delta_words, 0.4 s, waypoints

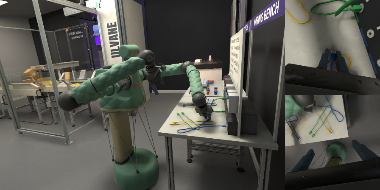R 86 211 1001, 29 93 24, -38 34 -86, 110. L 436 497 1113, 43 82 38, 66 0 -75, 20. Base. Camera 1374, -2 24 97, 100 10 0

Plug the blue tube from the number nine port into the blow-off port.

R left 1 tipaway 0 L left 10 down 10 away 11
